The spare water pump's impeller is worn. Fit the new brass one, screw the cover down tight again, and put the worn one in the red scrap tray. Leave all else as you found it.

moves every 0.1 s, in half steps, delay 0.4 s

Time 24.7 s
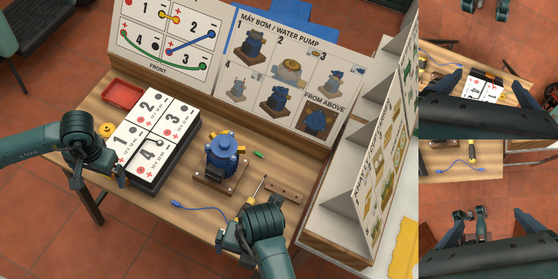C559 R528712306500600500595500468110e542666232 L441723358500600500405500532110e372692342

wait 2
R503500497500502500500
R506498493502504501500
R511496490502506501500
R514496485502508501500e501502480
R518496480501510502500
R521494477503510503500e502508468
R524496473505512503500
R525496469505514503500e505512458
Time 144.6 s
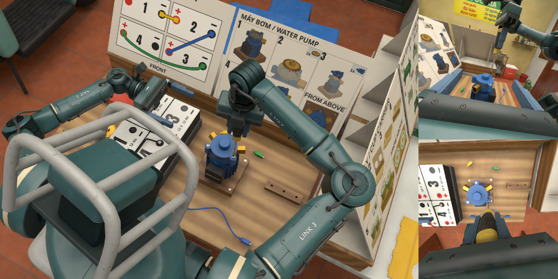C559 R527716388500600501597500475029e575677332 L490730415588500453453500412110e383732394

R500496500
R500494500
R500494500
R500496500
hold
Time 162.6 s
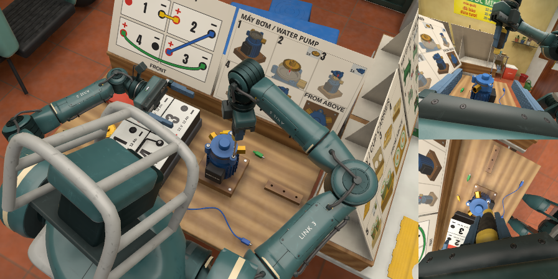C559 R527716388501600501519501402029e575673331 L490730415588500453453500412110e383732394

R501508498500444500500
R502510501498444501500
R500510500498444499500
R500510500498446499500
R501508498500446500500
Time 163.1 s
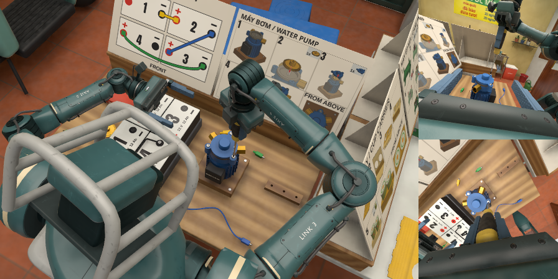C559 R527716387501600501563500423029e575675332 L490730415588500453453500412110e383732394

R502504499499458502500
R502500501498482501500
R500498500498502499500
R501498498500510500500
R501496498500508500500
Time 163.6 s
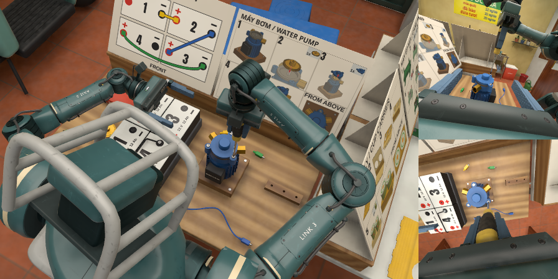C559 R527716387500600502593501464029e576677332 L491730415588500453453500412110e383732394

R500496500
R500494500
hold
R500496500
hold
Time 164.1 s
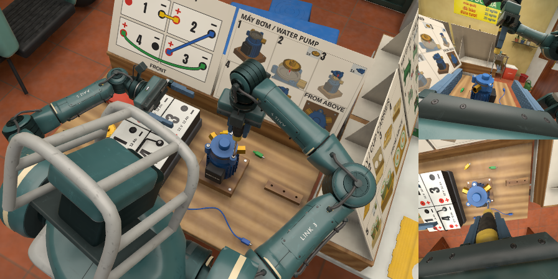C559 R527715387500600501592501461029e576677332 L491730415588500453453500412110e383732394

hold
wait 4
Re499490496
R500500500500520500500e498476493
R500498500500556500500
R500498500500584500500
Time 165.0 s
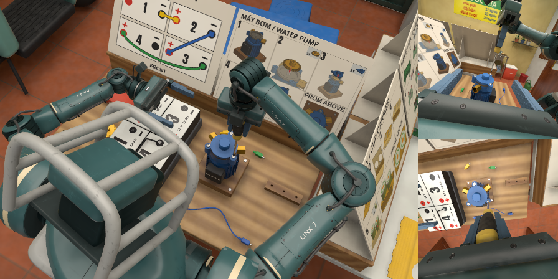C559 R527714387500600501592500461029e575677332 L491730415588500453453500412110e383732394

R500500500500592500500e499484496
R499500502500592500500
R500500500500592500500
R501500498502592501500
R501498498502594501500
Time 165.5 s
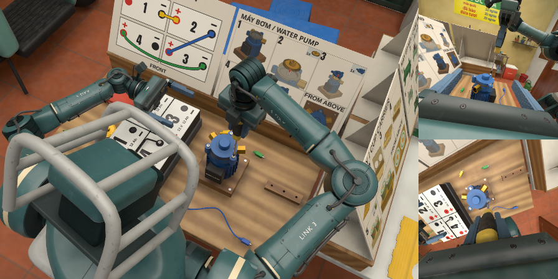C559 R527714387500600501573500431029e575673331 L490730415588500453453500412110e383732394

R500498500500594500500e496482493
R500498500500592500500
R500500500500590500500
R500500500500592500500
R502500501499592502500
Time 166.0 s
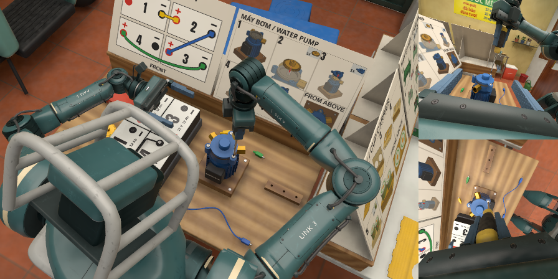C559 R527714387501600501496501400029e575669330 L491730415588500453453500412110e383732394

R499500502500592500500e498480493
R500498500500592500500
R498498499500592500500
R500500500500592500500
R500500500500594500500
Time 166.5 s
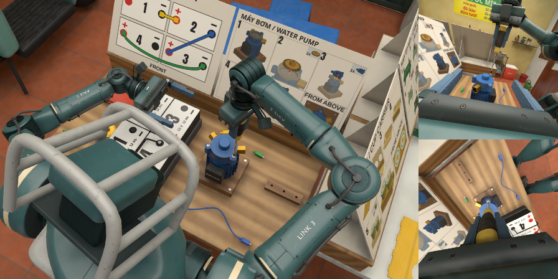C559 R527714388500600500417500444029e573664329 L490730415588500453453500412110e383732395

R500500500500592500500e492478492
R500500500500592500500
R500500500500592500500
R500498500500592500500
R500498500500592500500
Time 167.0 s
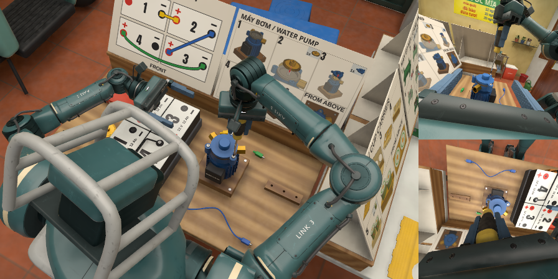C559 R527714388500600500402500518029e572661328 L491730415588500453453500412110e383732394

R498500499500592500500
R498500499500594500500
R501500498500592500500e486472492
R500498500500592500500
R500498500500592500500
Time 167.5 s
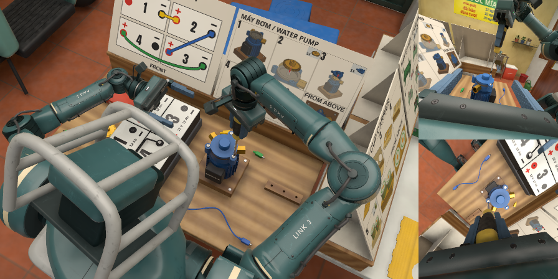C559 R527714387500600500448500586029e570656326 L491730415588500453453500412110e383732394

R500500500500572500500
R500500500500536500500
hold
hold
hold
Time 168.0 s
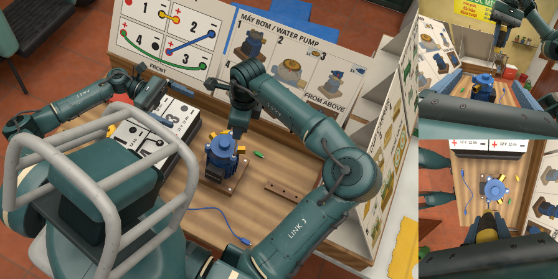C559 R527714387500600500531500595029e566649324 L491730415588500453453500412110e383732394

hold
R500500500
R500504500
R500506500
R500506500
R499504502
R500506500
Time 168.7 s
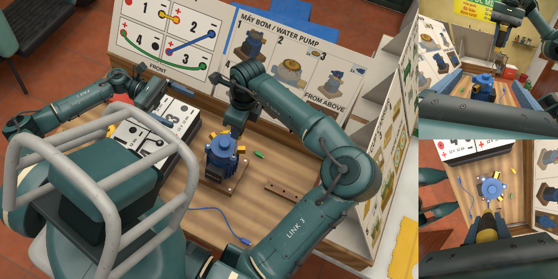C559 R527714387500600500546500589029e566648324 L491730415588500453453500412110e383732394

R500506500
hold
hold
hold
hold
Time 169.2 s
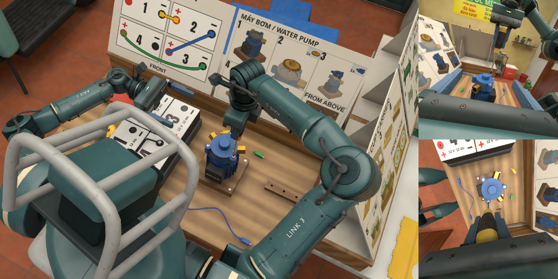C559 R527715387500600500546500589029e566649324 L491730415588500453453500412110e383732394

hold
hold
hold
R500508500
hold
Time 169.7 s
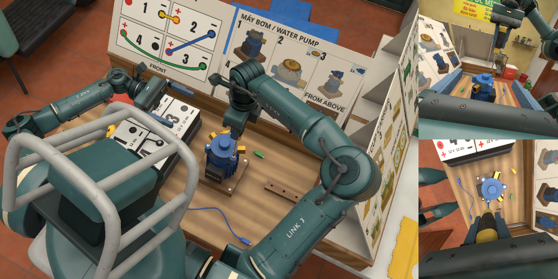C559 R527715387500600500545500589029e566649324 L490730415588500453453500412110e383732394

R500508500500488500500
R500508500500464500500
R500510500500446500500
R500510500500440500500
R504508501499440502500
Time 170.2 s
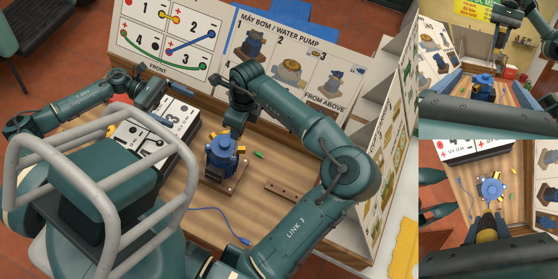C559 R527716387500600501545500589029e566649324 L490730415588500453453500412110e383732394

R504508501499440502500
R500508500500440500500
R498510499501440498500
R502508501500440500500
R502508501500440500500
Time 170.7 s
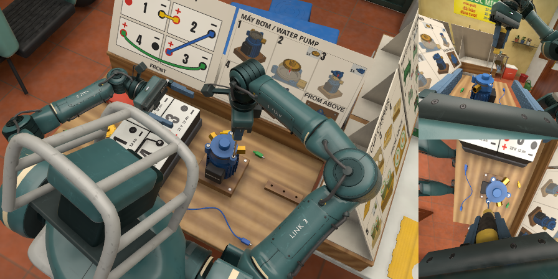C559 R527716387499600500498500600029e568652325 L490730415588500453453500412110e383732394

R502510501500440500500
R502508501500440500500
R502508501500440500500
R502508501500440500500
R502510501500440500500
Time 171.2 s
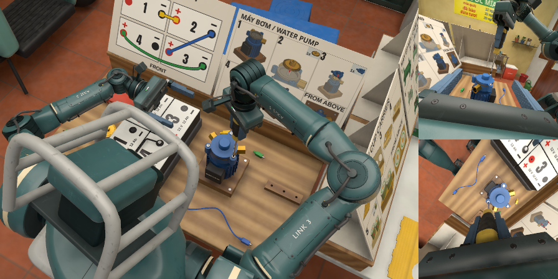C559 R527716387500600500442500582029e571657326 L490730415588500453453500412110e383732394

R502510501500440500500
R502508501500440500500
R498508499501440498500
R498508499501440498500
R502510501500440500500
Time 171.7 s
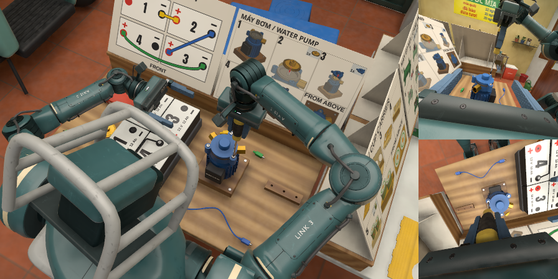C559 R527716387500600500411500545029e572660327 L490730415588500453453500412110e383732394

R503508503498442501500
R499508502498440499500
R502510501500440500500
R500510500500440500500
R500508500500440500500
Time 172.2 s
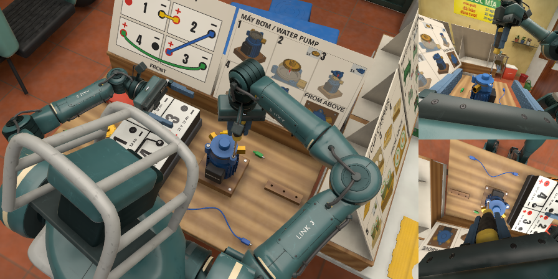C559 R527716388500600500400500492029e573663328 L490730415588500453453500412110e383732394

R500508500500440500500
R500510500500440500500
R500510500500440500500
R500508500500440500500
R504508499499440502500
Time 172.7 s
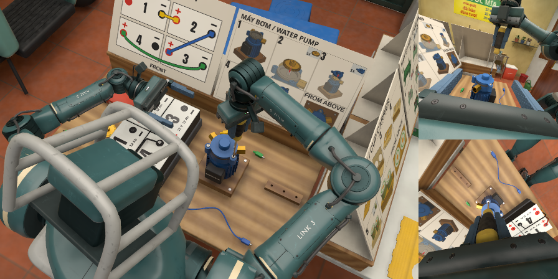C559 R527716388501600500419501442029e574666329 L490730415588500453453500412110e383732394

R504510499499440502500
R499510502498440499500
R498508501499440498500
R498510501499440498500
R501510498500440500500
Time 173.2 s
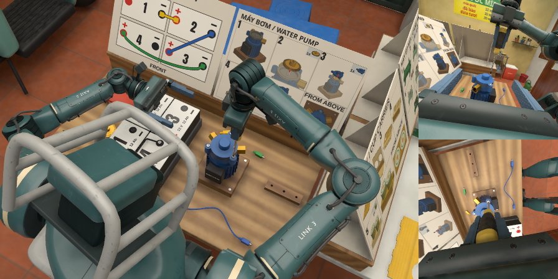C559 R527716388500600501461501408029e575669330 L490730415588500453453500412110e383732394

R504508499499440502500
R504508499499440502500
R501510502498440499500
R498510501499440498500
R498508501499440498500
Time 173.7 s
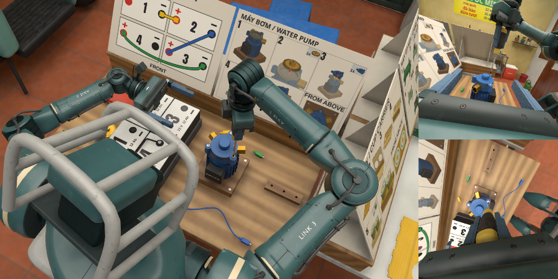C559 R527716388501600501519501402029e575673331 L490730415588500453453500412110e383732394

R501508498500440500500
R504510499499440502500
R501510498500440500500
R501510502498440499500
R501504502498454499500
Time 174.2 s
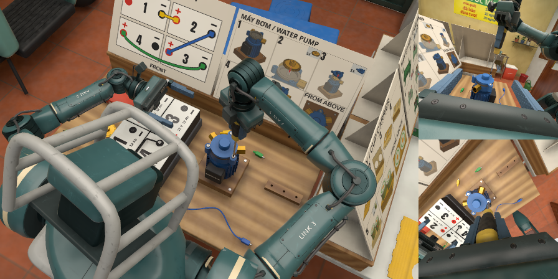C559 R526716388501600501563500422029e575674332 L490730415588500453453500412110e383732394

R501498498500482500500
R501498498500502500500
R500498500500508500500
R500498500500506500500
R500496500
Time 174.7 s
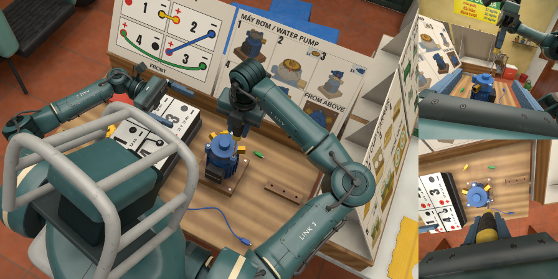C559 R527716388500600501591500459029e575677332 L490730415588500453453500412110e383732394

R500494500500502500500
R500494500
R500496500
hold
hold
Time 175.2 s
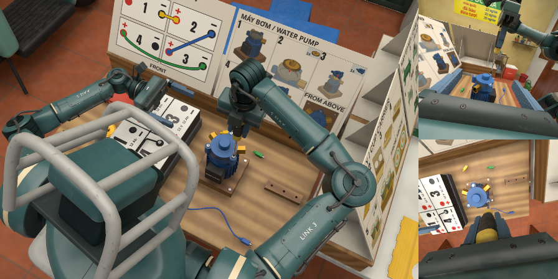C559 R527715387500600501589500455029e575676332 L491730415588500453453500412110e383732394

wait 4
R500500500500506500500
R500500500500536500500
R500500500500568500500
R500500500500584500500
R500500500500586500500
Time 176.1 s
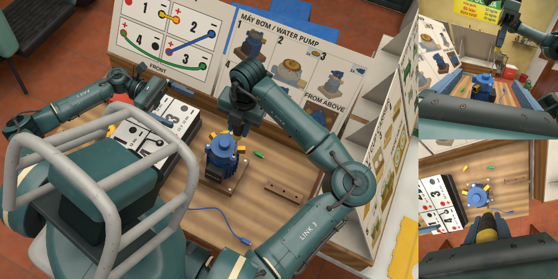C559 R527714387500600501589500454029e575676332 L491730415588500453453500412110e383732394

R500498500500586500500
R498498499500586500500
R498500499500586500500e500484494
R499500502500588500500
R500498500502588501500
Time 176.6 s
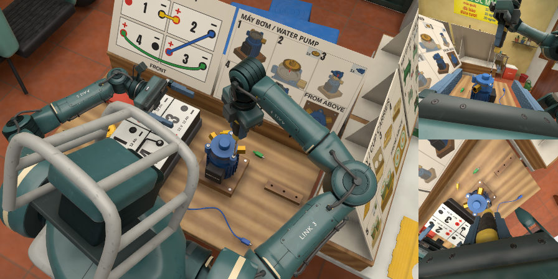C559 R527714388501600501536500407029e575674332 L491730415588500453453500412110e383732394

R501500498502588501500
R500500500500588500500
R502500501499586502500
R500500500500586500500e498482493
R500498500500586500500
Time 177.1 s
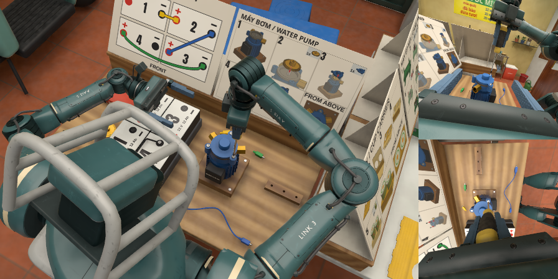C559 R527714388501600500465501406029e574671331 L491730415588500453453500412110e383732394

R500498500500588500500
R500500500500588500500
R500500500500586500500
R498500499500586500500
R500500500500586500500
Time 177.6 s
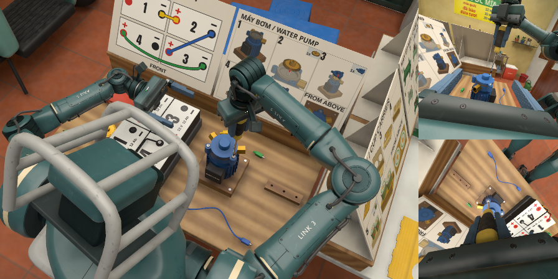C559 R527714388500600500408500460029e574667330 L491730415588500453453500412110e383732394

R500498500500580500500e496480493
R500500500500552500500
hold
hold
hold
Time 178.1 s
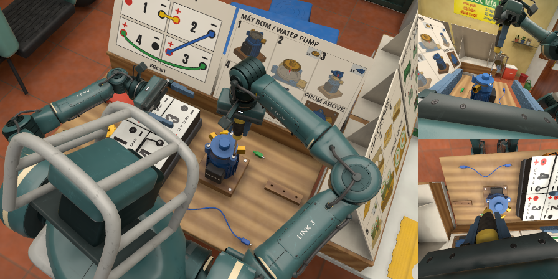C559 R527714387500600499407500538029e573664329 L491730415588500453453500412110e383732394

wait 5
R498498501
hold
R500498500
hold
hold
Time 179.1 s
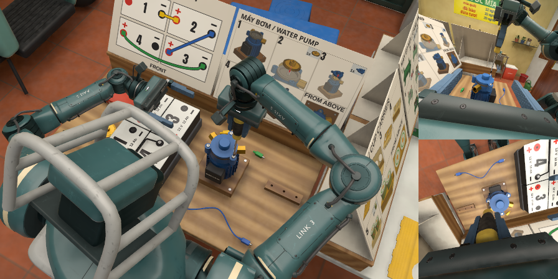C559 R527714387500600500414500552029e573662328 L491730415588500453453500412110e383732394

R500500500
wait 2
R500502500
R500504500
R500506500
R500506500
R500504500
R500504500
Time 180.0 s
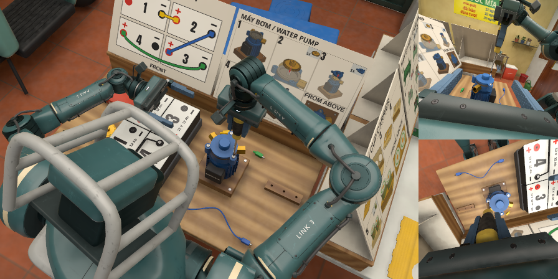C559 R527714388500600500414500551029e573662328 L491730415588500453453500412110e383732394

R500506500
R500508500
hold
R500506500
hold
R500504500
R500506500
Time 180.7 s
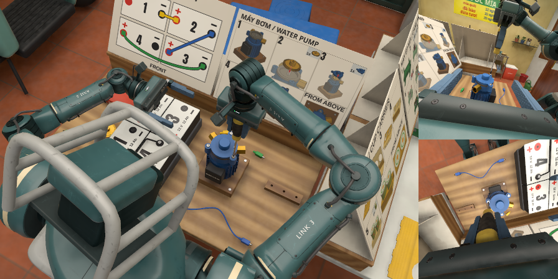C559 R527716388500600500414500552029e573663328 L490730415588500453453500412110e383732394

hold
R500508500
hold
R500510500500488500500
R500510500500468500500
R500508500500452500500
R502508501499446502500
R502510501499446502500
R500510500500444500500
R500508500500444500500
R502508499500444500500
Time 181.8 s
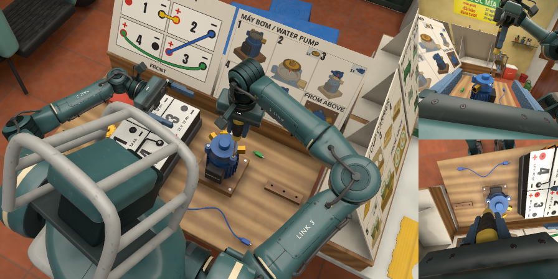C559 R527716388501600500404501529029e573665329 L490730415588500453453500412110e383732394

R502508499500444500500
R499510502498446499500
R501510502498446499500
R502508499500444500500
R501508498500444500500
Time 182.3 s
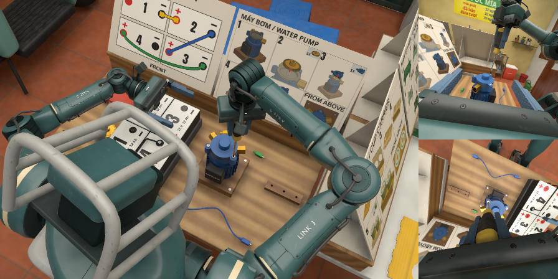C559 R527716388500600500401500484029e574667329 L490730415588500453453500412110e383732394

R501510498500444500500
R499510502498446499500
R499510502498446499500
R499508502498444499500
R501510498500444500500
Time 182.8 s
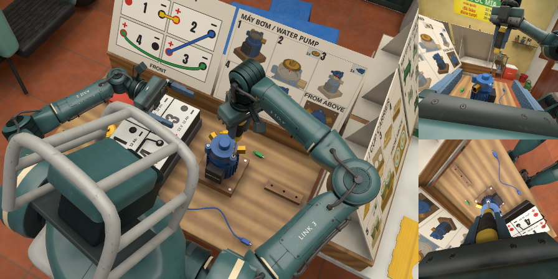C559 R527716387501600501421501438029e575670330 L491730415588500453453500412110e383732394

R504510499499444502500
R504508499499444502500
R499508502498446499500
R498510501499446498500
R502510501500444500500
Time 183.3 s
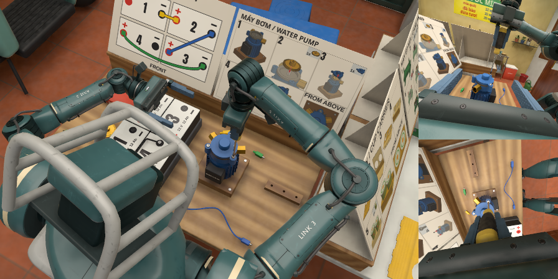C559 R527716388501600501460501408029e575672331 L490730415588500453453500412110e383732394

R504510499499444502500
R501508498500444500500
R498510501499446498500
R501510502498444499500
R499510502498444499500
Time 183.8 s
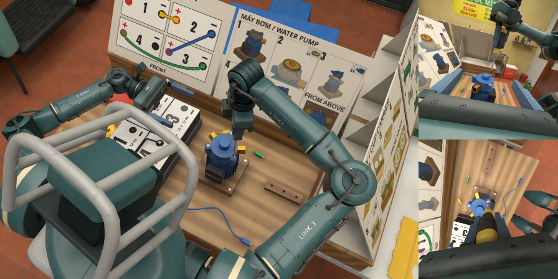C559 R527716388501600501510501400029e575674331 L490730415588500453453500412110e383732394

R501508498500446500500
R501510498500446500500
R501510498500444500500
R500510500498444499500
R502504501498458499500
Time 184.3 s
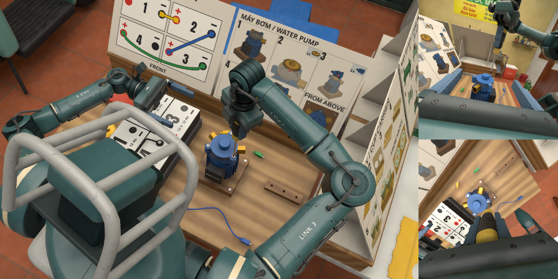C559 R527716388501600501556500417029e575676332 L490730415588500453453500412110e383732394

R503498503498484501500
R501498498500502500500
R500498500500508500500
R502496501500508500500
R502496501
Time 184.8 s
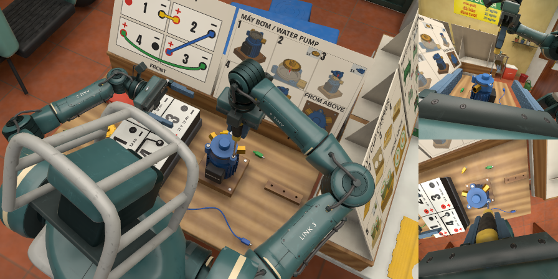C559 R527716388500600501587500451029e575678333 L490730415588500453453500412110e383732394

R500496500
R500494500
hold
hold
hold
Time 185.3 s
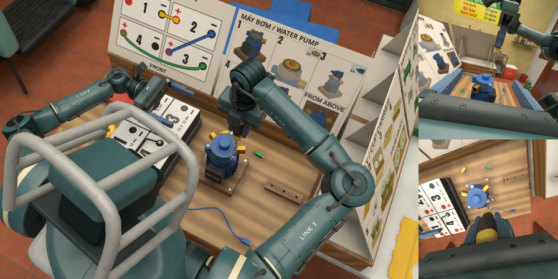C559 R527715388500600501585500448029e575678332 L491730415588500453453500412110e383732394

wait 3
Re501490496
R500500500500520500500e500476492
R501498498500554500500
R500500500500578500500
R500500500500584500500
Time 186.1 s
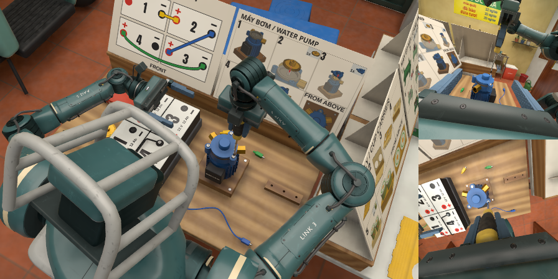C559 R527714388500600501585500448029e575678332 L491730415588500453453500412110e383732394

R500500500500586500500e497484495
R500498500500588500500
R500498500500586500500
R500500500500586500500
R501500498502588501500
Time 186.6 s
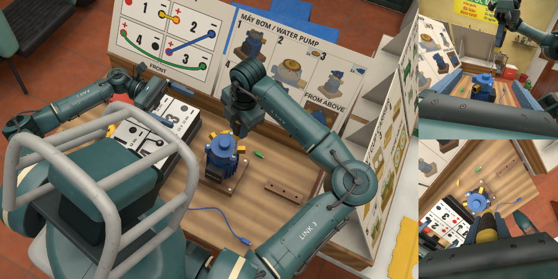C559 R527714388500600501551500414029e575673331 L491730415588500453453500412110e383732394

R501500498502588501500
R500500500500588500500e497482495
R498500499500586500500
R498500501500586500500
R500500500500586500500
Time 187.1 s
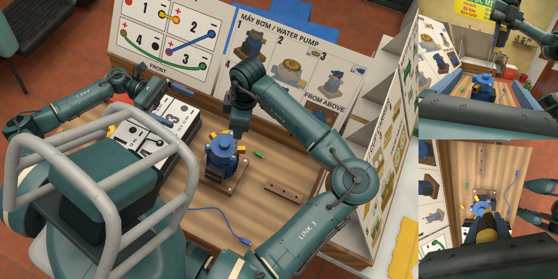C559 R527714388501600500473501404029e574670330 L491730415588500453453500412110e383732394

R502498501499586502500
R500498500500586500500
R500498500500588500500e493478494
R500500500500588500500
R500500500500586500500
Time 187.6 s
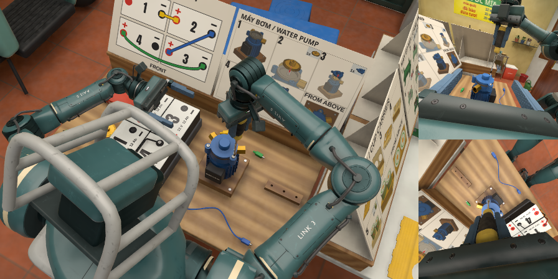C559 R527714388501600500412501452029e574666329 L491730415588500453453500412110e383732394

R500500500500586500500
R499498502500568500500
R500498500500534500500
hold
hold
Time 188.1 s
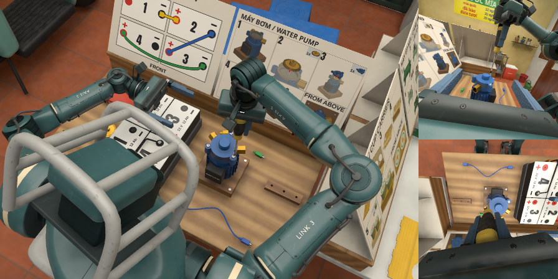C559 R527714387500600499405500530029e572662328 L491730415588500453453500412110e383732394

R500500500500500500500
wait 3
R498500499
hold
hold
R498500501
hold
R500500500
hold
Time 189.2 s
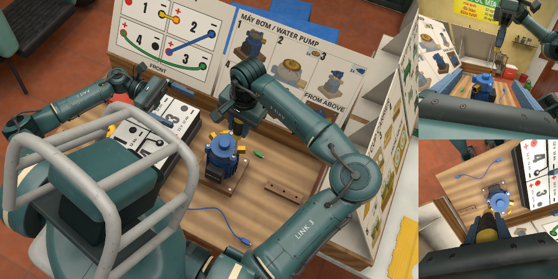C559 R527714387500600500418500558029e572660327 L491730415588500453453500412110e383732394

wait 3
R500502500
R500504500
R500506500
R500506500
R500506500
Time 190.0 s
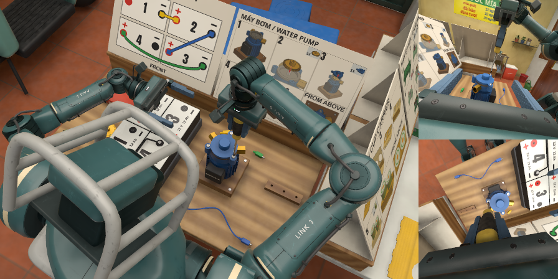C559 R527714388500600500418500558029e572660327 L491730415588500453453500412110e383732394

R500504500
R500506500
hold
hold
hold
hold
